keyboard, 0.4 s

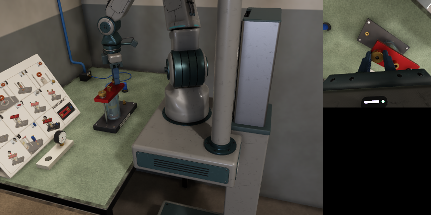R -207 508 1107, -1 100 1, 32 1 -95, 27. Base. Camera 671, -2 50 86, 100 5 0

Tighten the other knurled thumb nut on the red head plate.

> r1 e16 x6
